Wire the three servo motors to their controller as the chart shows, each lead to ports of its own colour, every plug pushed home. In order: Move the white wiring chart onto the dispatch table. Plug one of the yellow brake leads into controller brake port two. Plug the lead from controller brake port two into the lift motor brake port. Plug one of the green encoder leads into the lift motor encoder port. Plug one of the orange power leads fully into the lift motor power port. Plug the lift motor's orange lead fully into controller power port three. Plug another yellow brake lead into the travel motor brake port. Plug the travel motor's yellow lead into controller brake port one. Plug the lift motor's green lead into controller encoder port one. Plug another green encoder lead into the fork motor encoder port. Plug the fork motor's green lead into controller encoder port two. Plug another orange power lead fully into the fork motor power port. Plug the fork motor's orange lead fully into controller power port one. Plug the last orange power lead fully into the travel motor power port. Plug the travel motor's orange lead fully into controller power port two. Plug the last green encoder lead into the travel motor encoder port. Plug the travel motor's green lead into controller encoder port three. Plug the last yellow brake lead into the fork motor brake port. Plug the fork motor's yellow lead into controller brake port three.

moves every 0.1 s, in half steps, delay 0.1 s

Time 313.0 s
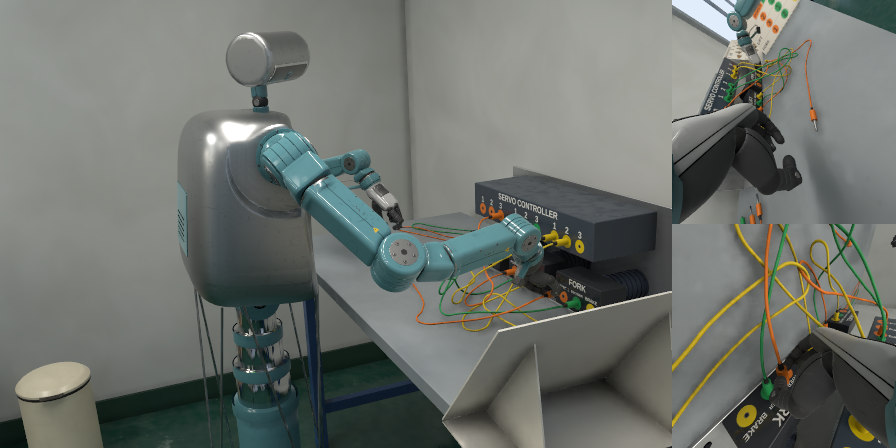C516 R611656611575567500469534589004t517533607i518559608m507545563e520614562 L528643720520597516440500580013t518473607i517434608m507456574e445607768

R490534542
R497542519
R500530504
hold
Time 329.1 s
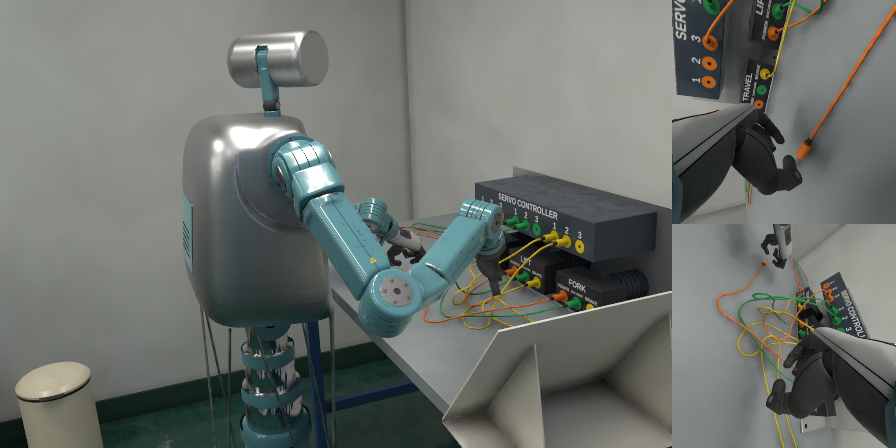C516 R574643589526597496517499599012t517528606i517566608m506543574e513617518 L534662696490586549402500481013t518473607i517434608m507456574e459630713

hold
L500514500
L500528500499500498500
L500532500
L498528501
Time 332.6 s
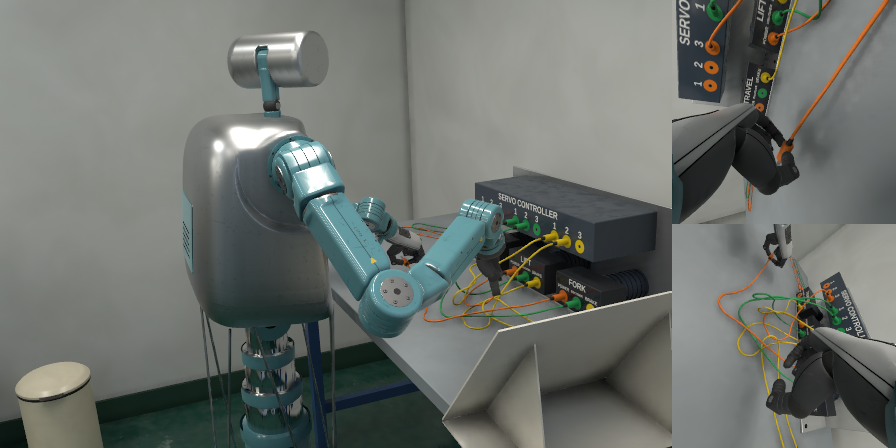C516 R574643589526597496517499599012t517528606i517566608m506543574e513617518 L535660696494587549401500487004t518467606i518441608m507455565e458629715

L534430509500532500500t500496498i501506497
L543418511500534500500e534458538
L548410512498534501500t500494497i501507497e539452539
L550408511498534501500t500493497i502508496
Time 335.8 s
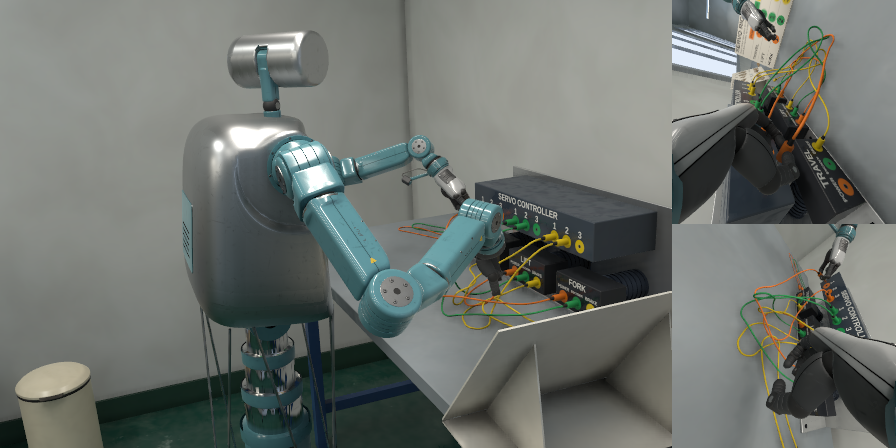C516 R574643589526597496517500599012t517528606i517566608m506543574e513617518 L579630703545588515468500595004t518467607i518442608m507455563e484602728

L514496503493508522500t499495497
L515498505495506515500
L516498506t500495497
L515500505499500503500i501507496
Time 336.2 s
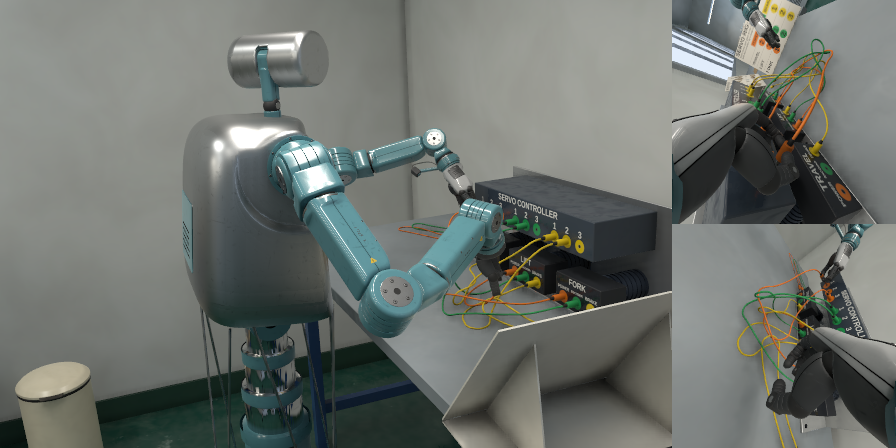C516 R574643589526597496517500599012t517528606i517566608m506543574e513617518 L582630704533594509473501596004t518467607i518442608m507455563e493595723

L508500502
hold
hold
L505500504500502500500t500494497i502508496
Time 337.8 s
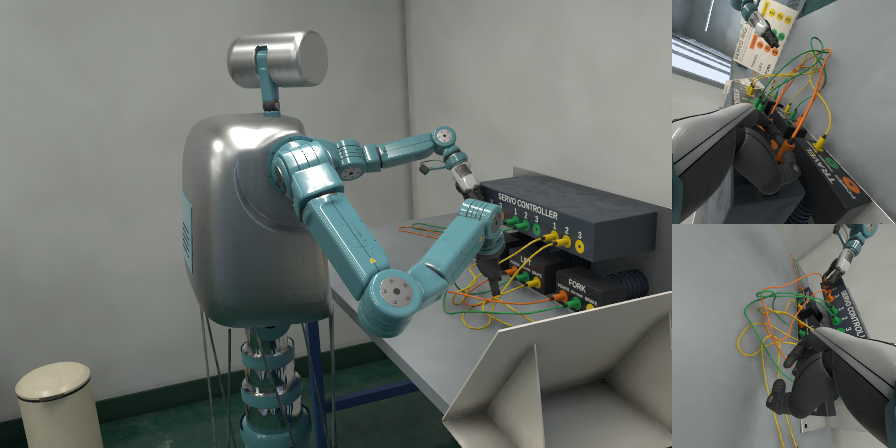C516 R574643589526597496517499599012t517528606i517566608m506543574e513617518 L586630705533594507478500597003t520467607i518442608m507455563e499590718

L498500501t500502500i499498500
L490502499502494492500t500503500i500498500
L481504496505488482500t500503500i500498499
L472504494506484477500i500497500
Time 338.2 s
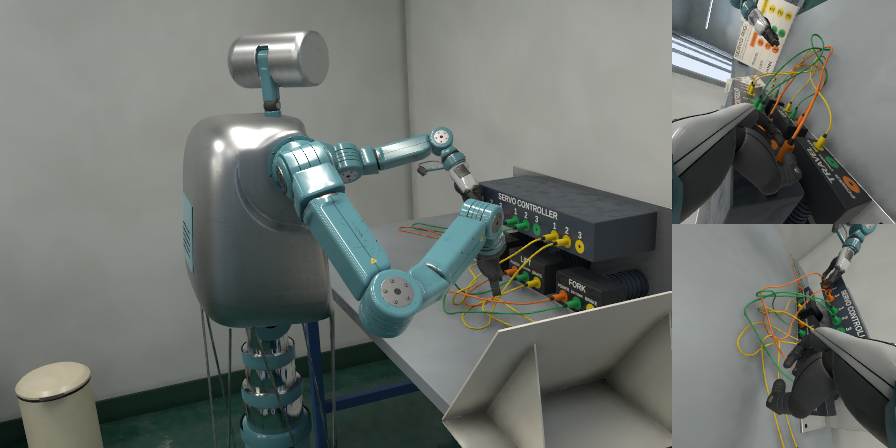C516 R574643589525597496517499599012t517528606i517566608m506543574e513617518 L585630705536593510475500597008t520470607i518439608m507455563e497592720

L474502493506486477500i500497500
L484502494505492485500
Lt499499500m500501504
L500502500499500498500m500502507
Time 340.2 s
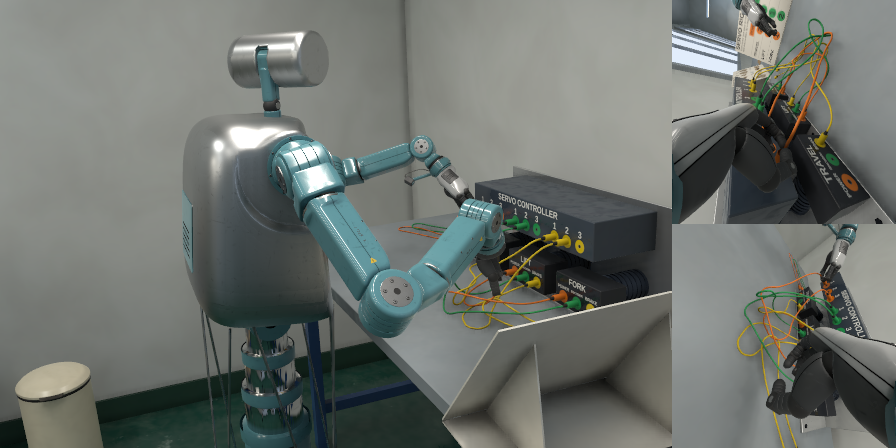C516 R574643589526597496517499599012t517528606i517566608m506543574e513617518 L582630704548586516467500594000t518462606i520445608m507456571e485601727

L508500502t500497499m500500497
L513500506m500500497
L516498506i501504498m500500497
L520498509t500495498i501505497m500500497
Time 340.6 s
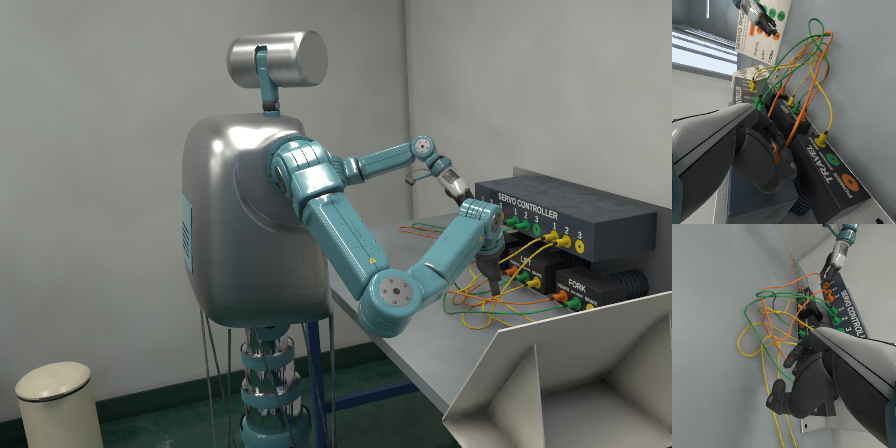C516 R574643589526597496517499599012t517528606i517566608m506543574e513617518 L582630704547587516467500594000t518462606i519444608m507456567e486601727

L523498509m500500497
L525498513t500494497i501506497m500499498
L521500510t500493497i501507497m500499498
L514498507
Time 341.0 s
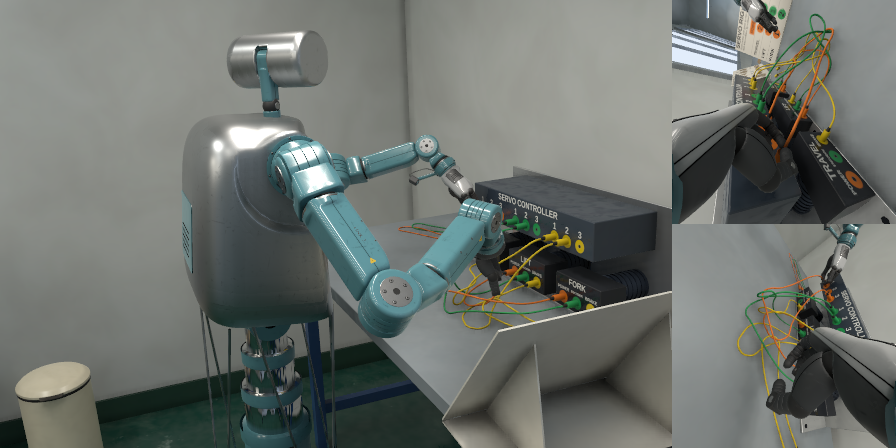C516 R574643589526597496517499599012t517528606i517566608m506543574e513617518 L585630705547587516467500594000t519462605i519444607m507455564e488600725

L512498507
hold
hold
R510490505498512494500 L505498504t500495498i501505497m500500501
R522476512497524488500 L501500502t499501500i500499499m500501505
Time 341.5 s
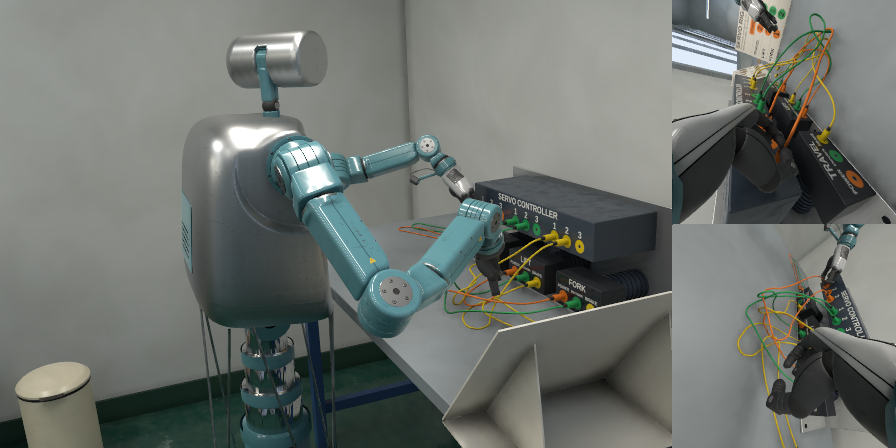C516 R574643589526596496518500598012t517528606i517566608m506543574e513617518 L585630705547587516467500595000t519462605i519445607m507455563e488600725

R538454518496528486500 L500500500t499508502i499492500m500501509
R553436523496528486500 Lt499510502i499490501m500499507
R564422525494528487500 Lt499510502i499491501m500500506
R568416527495526489500 L497498499t499505500i499496500
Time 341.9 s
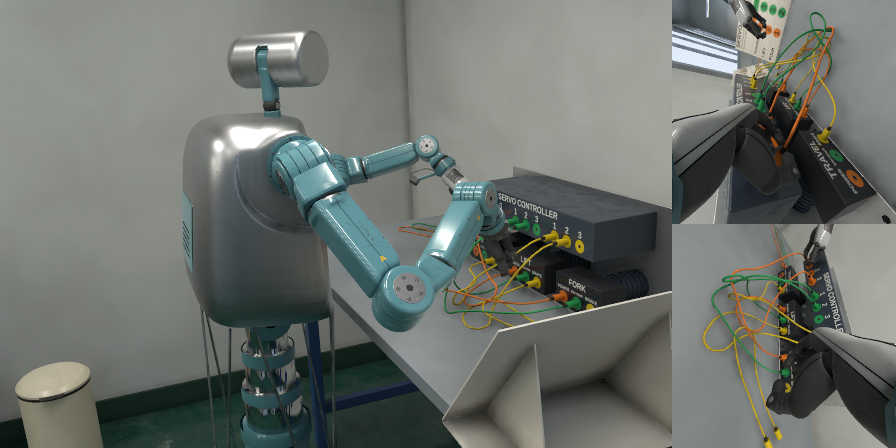C516 R583632592534593487537500593012t517528606i517566608m506543574e519617524 L585630705548586516467500594009t518470607i518436608m507455571e488600725

R569412529495522489500 L485488495t500501500
R569414529495520489500 L472476490
R568416527495518492500 L460474486e470498527
R565420527495518492500 L454480484t500500499
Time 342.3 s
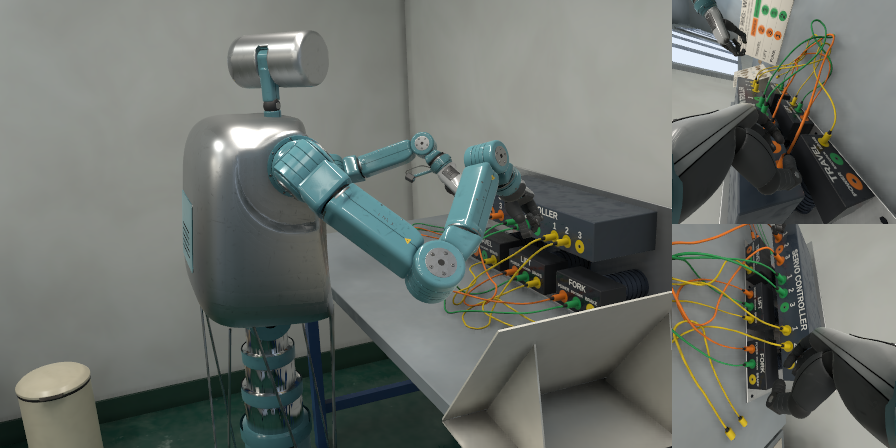C516 R598614598537590478552500586012t517528606i517566608m506543574e534611537 L581627704548586517467500594012t517472607i517434608m507456574e486600727

R553434523496514493500 L455488486
R537452517497510495500 L464492488
R520474509 L480496491
R507492503501502497500 L492500495
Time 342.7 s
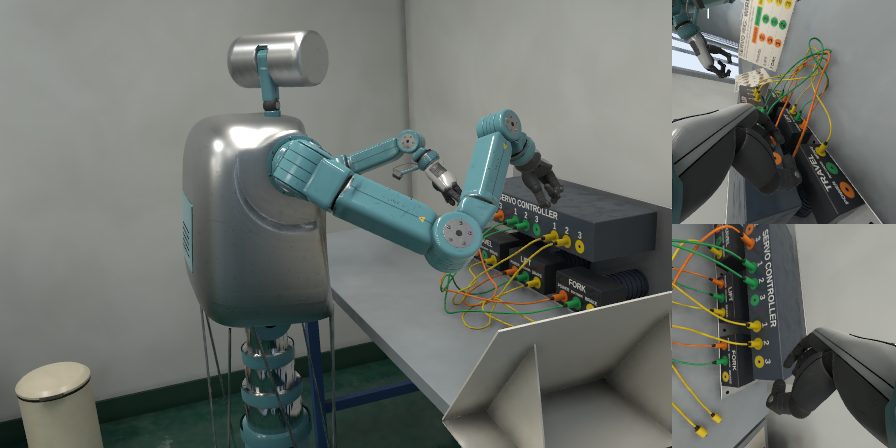C516 R608601602538588471559501580012t517528606i517566608m506543574e544602549 L573624701548586517467500594012t518472606i517434608m507456574e479601732

hold
hold
hold
hold
L503498501
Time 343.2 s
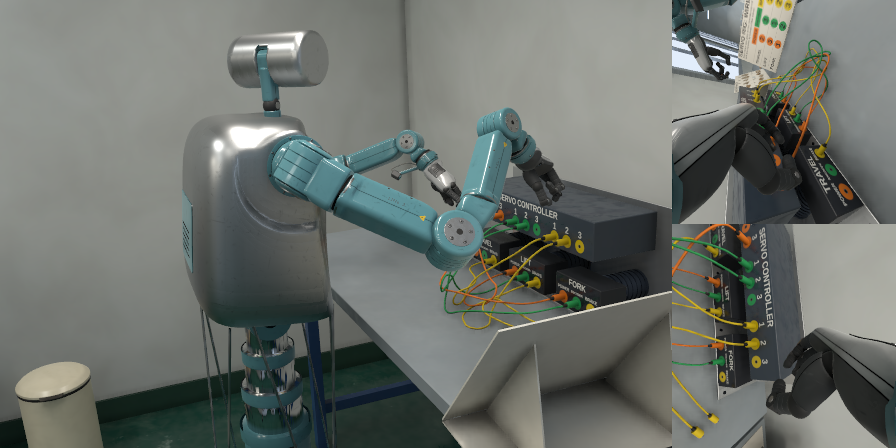C516 R608601602539588471560500580012t517528606i517566608m506543574e545601549 L572624701548586516467500594012t518472606i517434608m507456574e478601733

hold
L500498500
hold
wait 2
B500502501
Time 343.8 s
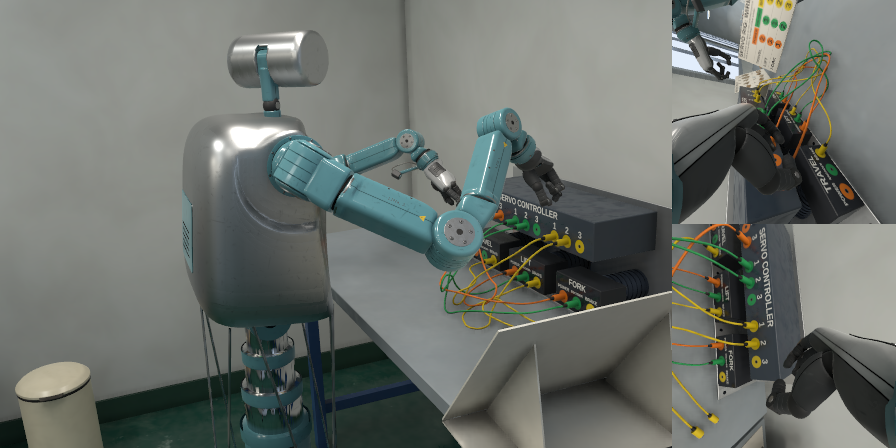C516 R608601602539588471560500580012t517528606i517566608m506543574e545601549 L572624701548586516467500594012t518472606i517434608m507456574e478601732

B502509503
B504518506
B506527509
B508536513
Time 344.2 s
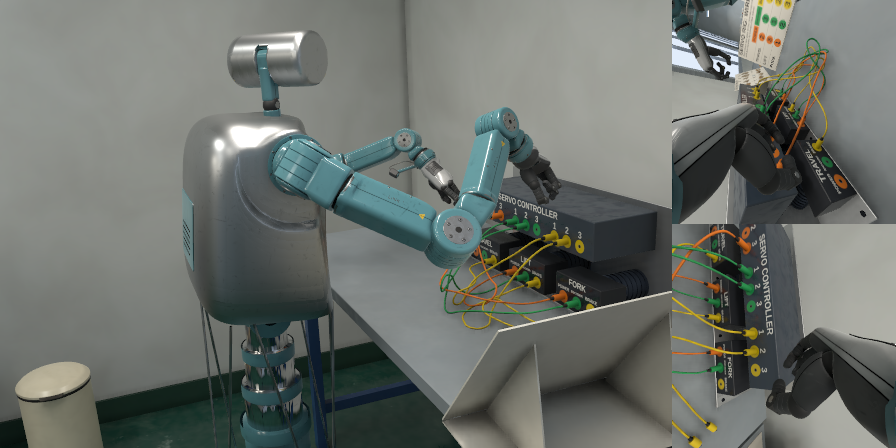C516 R608601609539588472559500581012t517528606i517566608m506543574e545601554 L571624707547586517466500594012t518472606i517434608m507456574e477601737

B510544516
B511550518
B512556520
B513561521
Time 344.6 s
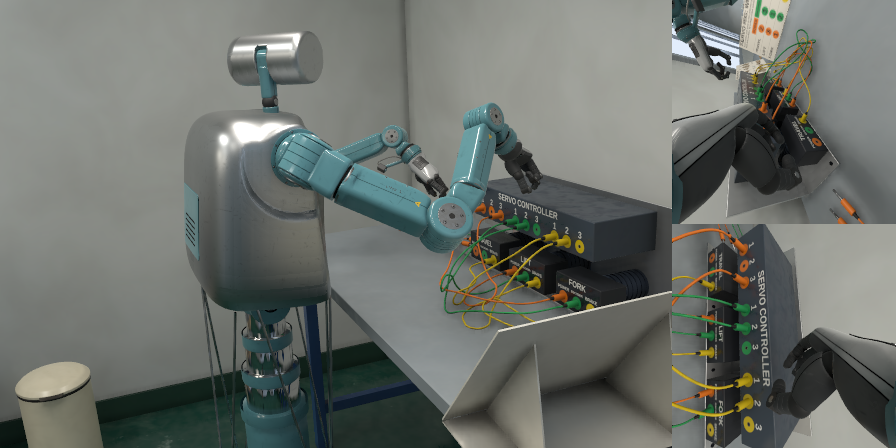C516 R605601638540588474555500584012t517528606i517566608m506543574e545601577 L564624734546586519461500592012t518472606i517434608m507456574e469601756

B514564522
B514566524
B514567524
B514566524
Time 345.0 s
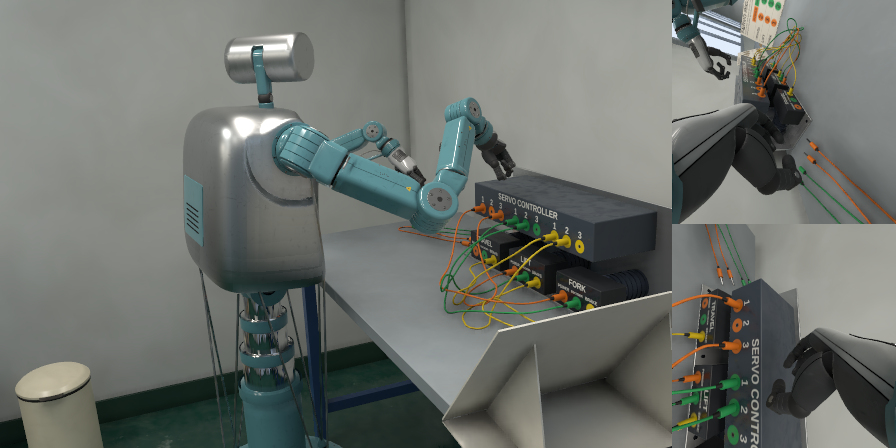C516 R600601678542588477549500587012t517528606i517566608m506543574e544601612 L551624771545586523455500589012t518472606i517434608m507456574e455601786

B513564523
B513562522
B512557520
B511551518
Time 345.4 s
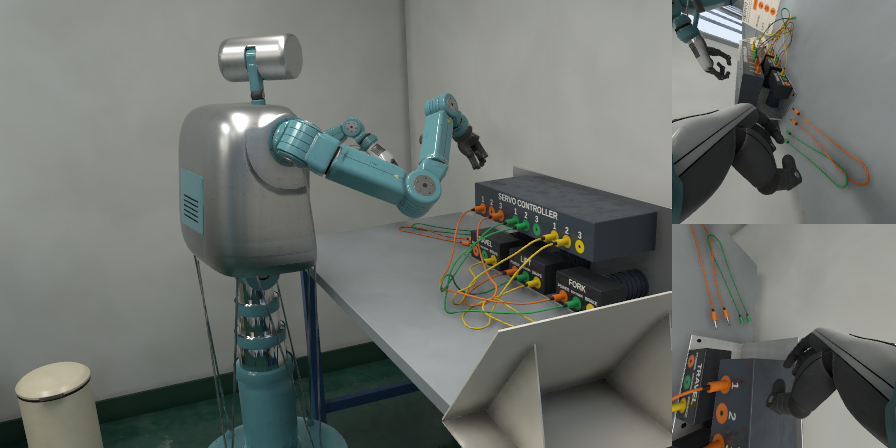C516 R591601717544588480543500590012t517528606i517566608m506543574e540601648 L536624806543586525449501586012t518472606i517434608m507456574e439601815

R501500497 B510545516
B508538514
B506529511
B505520507
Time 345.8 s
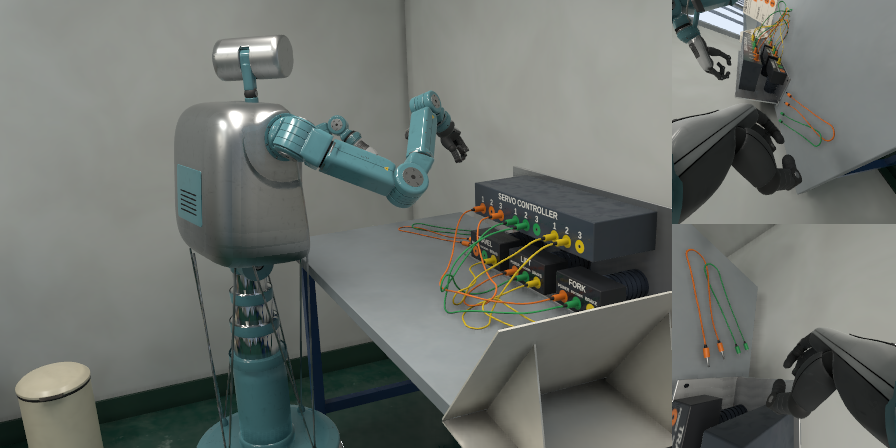C516 R584601743545588482538500592012t517528606i517566608m506543574e536601673 L525624829542586527445501583012t518472606i517434608m507456574e427601835

B503511504
hold
hold
hold
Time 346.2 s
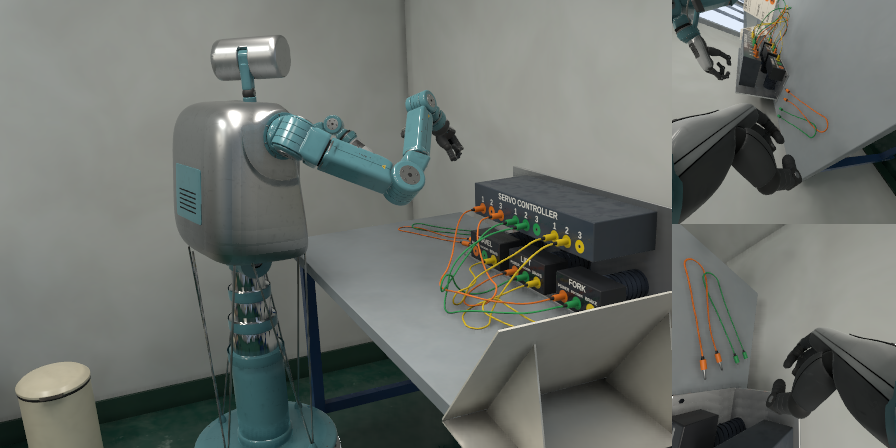C516 R582601748545588482537500593012t517528606i517566608m506543574e534601681 L522624834542586528444501583012t518472606i517434608m507456574e423601841

hold
hold
hold
hold
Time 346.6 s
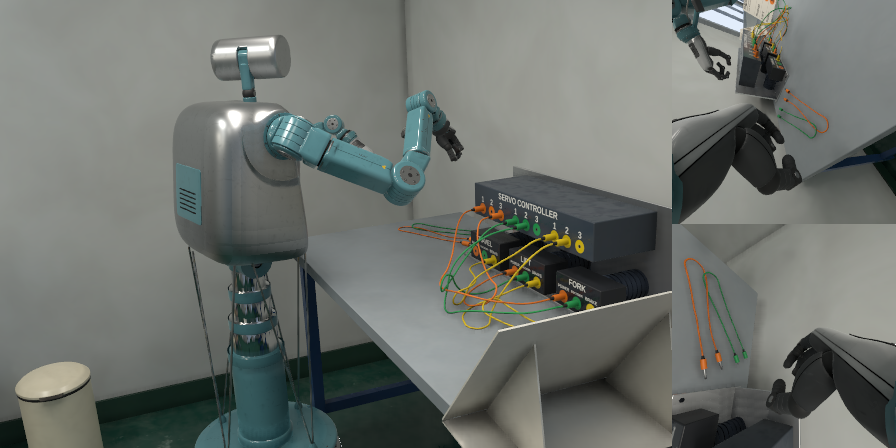C516 R582601748545588482537500593012t517528606i517566608m506543574e534601680 L522624834542586528444500583012t518472606i517434608m507456574e423601840

E498500
E486498
E462495
E430492
E398488
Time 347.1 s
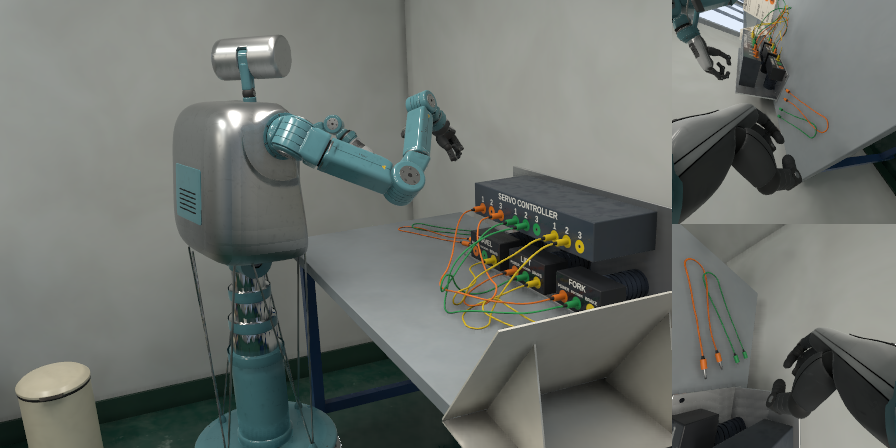C516 R582601748545588482537500593012t517528606i517566608m506543574e534601681 L522624834542586528444500583012t518472606i517434608m507456574e423601841

E373485
E357483
E353483
E360484
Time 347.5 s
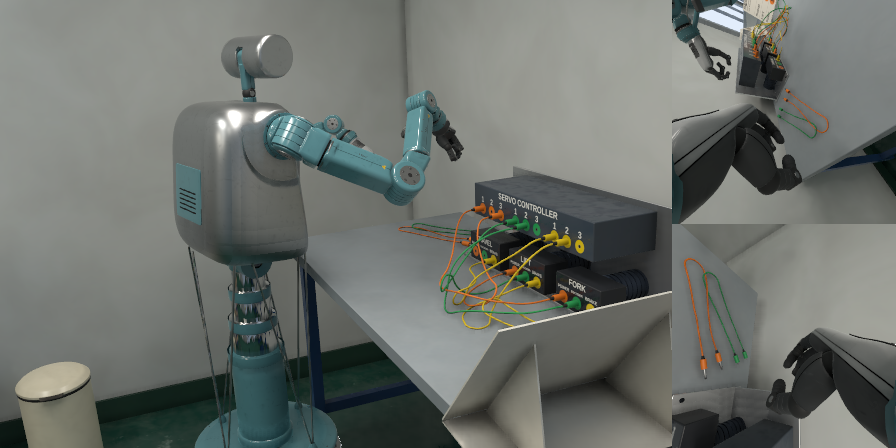C516 R582601748545588482537500593012t517528606i517566608m506543574e534601681 L522624834542586528444500583012t518472606i517434608m507456574e423601841

E379486
E407489
E442493
hold
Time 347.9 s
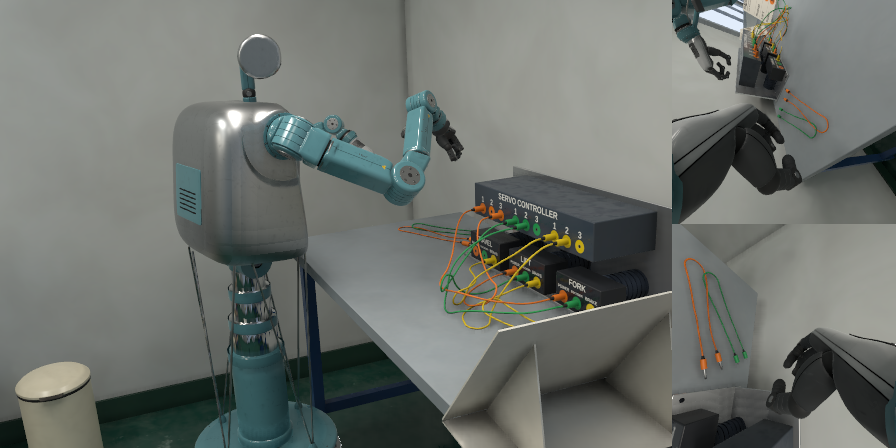C516 R582601748545588482537500593012t517528606i517566608m506543574e534601681 L522624834542586528444500583012t518472606i517434608m507456574e423601841

hold
hold
hold
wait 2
R504528504498508496500
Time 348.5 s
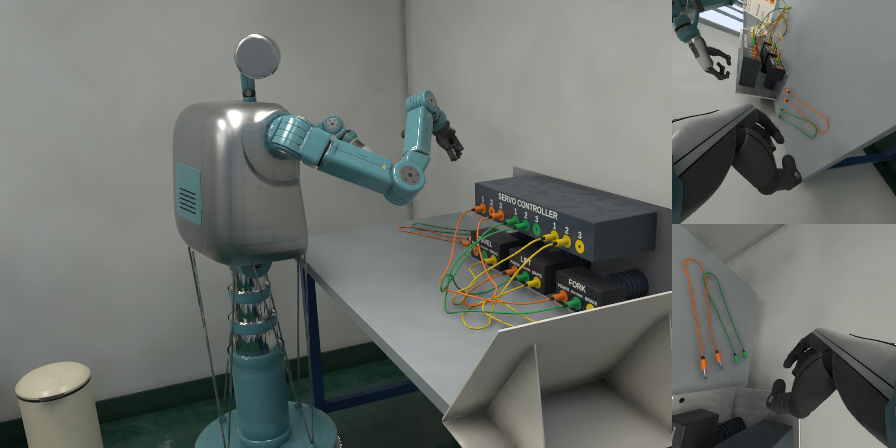C516 R582601748545588482537500593012t517528606i517566608m506543574e534601681 L522624834542586528444500583012t518472606i517434608m507456574e423601841

R510558510496516492500
R513584517494522490500
R515594519495524488500
R515600519493526488500
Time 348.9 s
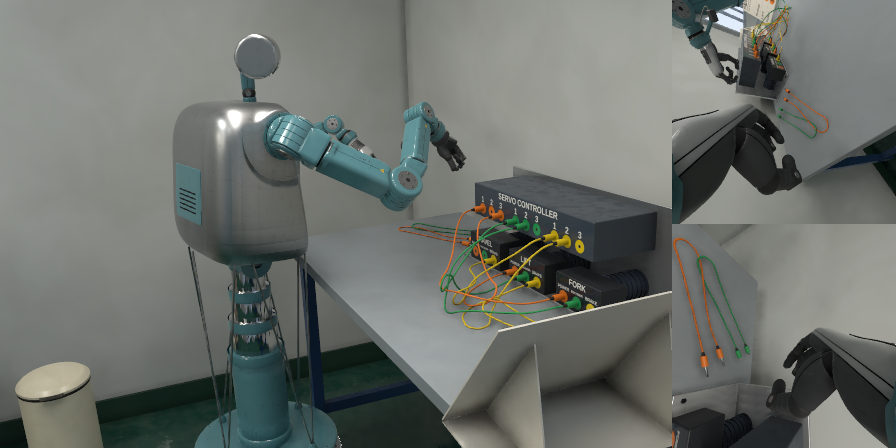C516 R584611749546585476546500589012t517528606i517566608m506543574e532606681 L522624834542586528444500583012t518472606i517434608m507456574e423601841

R515600517493528488500
R513598515491528488500
R511596515491526488500
R509590512491526488500
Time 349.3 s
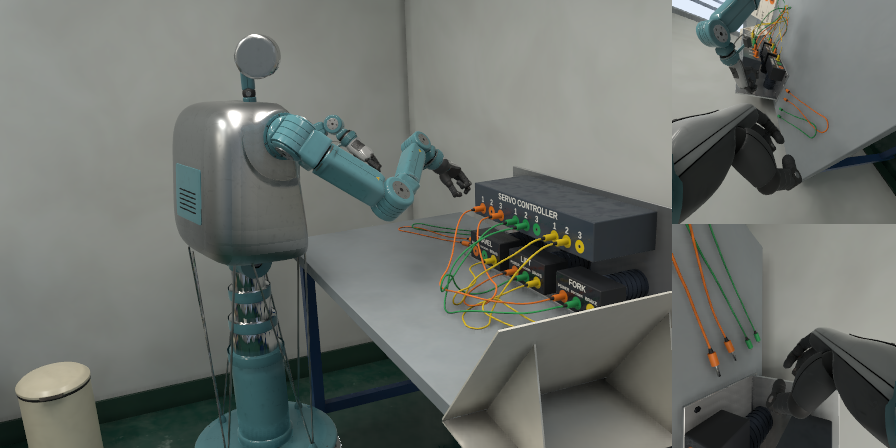C516 R587632752547579461563501578012t517528606i517566608m506543574e526613687 L522624834542586528444500583012t518472606i517434608m507456574e423601841

R506588510490526490500
R504582508490522492500
R502576506492518492500
R500564502496512494500
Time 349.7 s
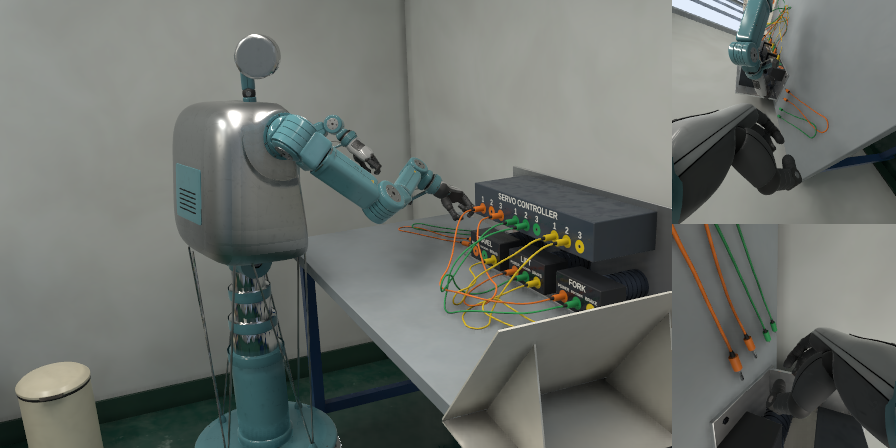C516 R589650754544573447576501565012t517528606i517566608m506543574e520616697 L522624834542586528444500583012t518472606i517434608m507456574e423601841

R498552500
R500530500
hold
hold
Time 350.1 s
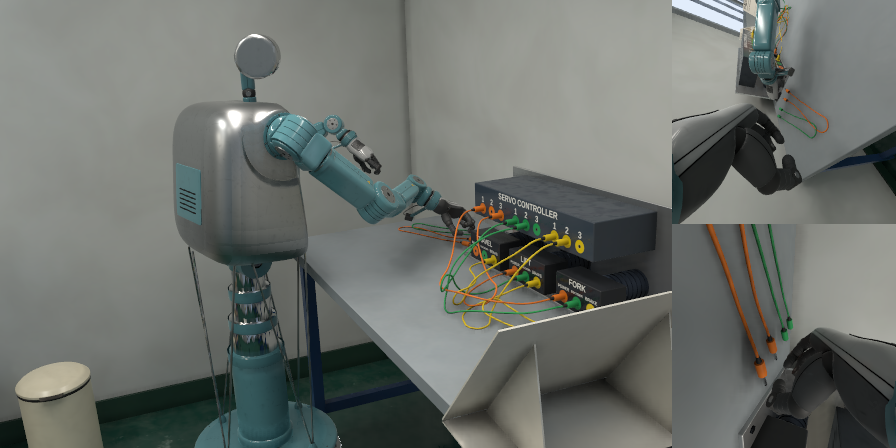C516 R588661754543570444580500561012t517528606i517566608m506543574e517618701 L522624834542586528444500583012t518472606i517434608m507456574e423601841

hold
R502514498500498502500
R502530498
R500534498
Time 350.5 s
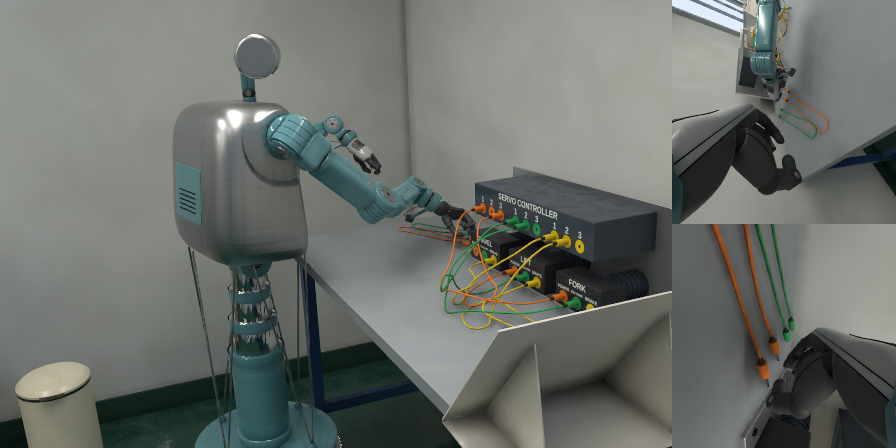C516 R589663754543571444579500561012t517528606i517566608m506543574e517618701 L522624834542586528444500583012t518472606i517434608m507456574e423601841

R498528498
R492522496
R488518493500504500500
R490512494500508500500
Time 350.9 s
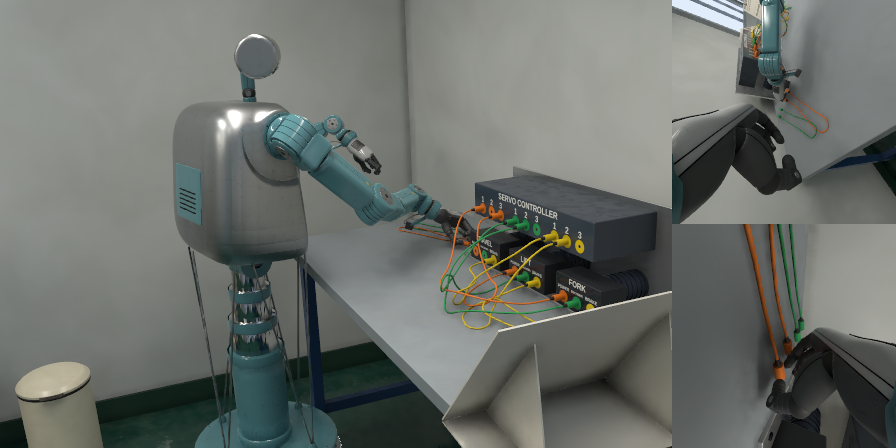C516 R588669753543571444579500561012t517528606i517566608m506543574e516619702 L522624834542586528444500583012t518472606i517434608m507456574e423601841

R492506498500512500500
R496502500
hold
hold
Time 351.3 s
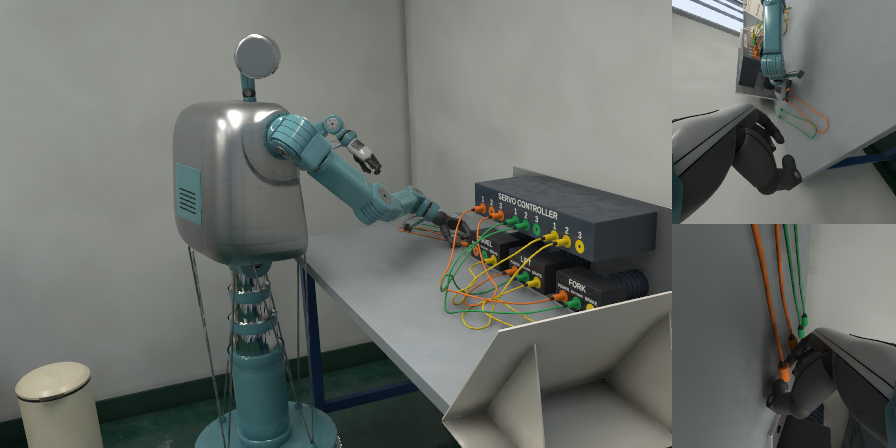C516 R586670753540571441583500556012t517528606i517566608m506543574e514619704 L522624834542586528444500583012t518472606i517434608m507456574e423601841

Rt500502500i500497500
Rt500505500i501495500
Ri501495500
Ri501495500
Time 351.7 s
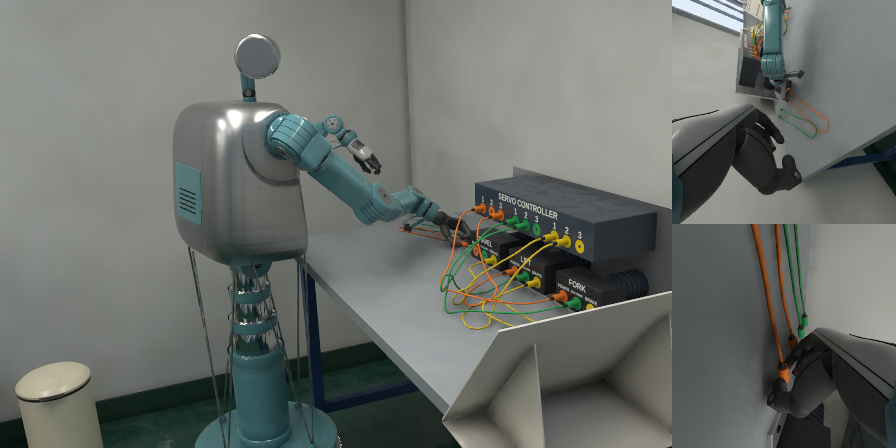C516 R586670753540571441583500556007t517531607i518562608m506543574e514619704 L522624834542586528444500583012t518472606i517434608m507456574e423601841

Rt500502500i500495500
Rt500497499i500499499
Rt500500498i500498498m500500498
Rt501502498m500500497
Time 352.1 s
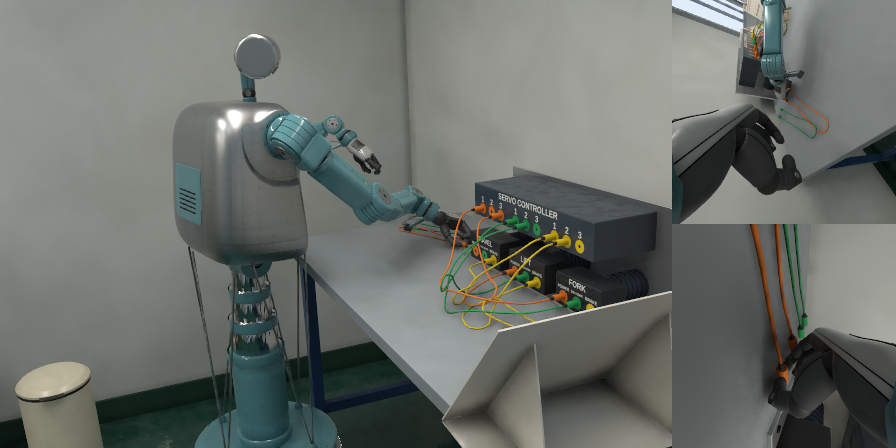C516 R586670753540571441583500556006t517531606i518559608m506543574e514619704 L522624834542586528444500583012t518472606i517434608m507456574e423601841

Ri501497499m500500497
Rt500503499m500500497
Rt500502500m500500497
R500496500i500496499m500500497
